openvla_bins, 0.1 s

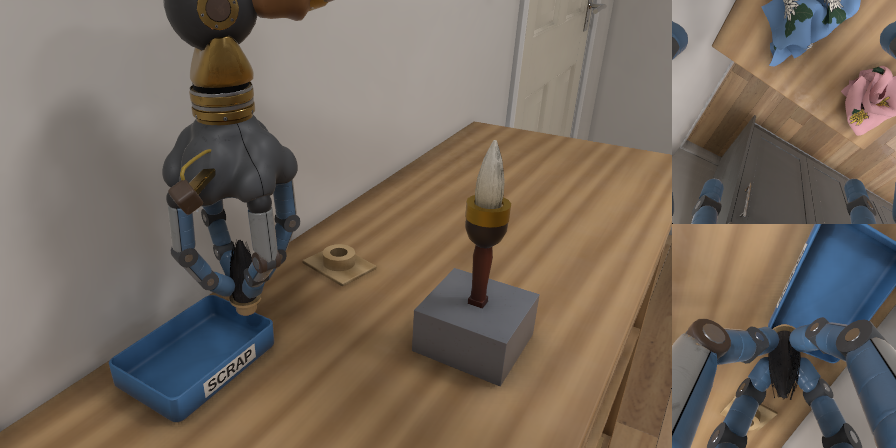R -103 55 649, 2 89 46, -57 -37 73, 23, tips 0 -20 178, 21 0 178, 0 22 178, -21 0 179. L -397 95 192, 2 89 46, 68 -35 64, 195, tips 0 110 179, 110 0 179, 0 -110 179, -110 0 179. Camera 461, -2 -89 -46

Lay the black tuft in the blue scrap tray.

119 133 124 128 128 128 10 128 128 128 128 128 128 128 128 128 128 128 128 128 128 128 128 128 128 255 128 128 128 128 128 128 128 128 128 128 128 128
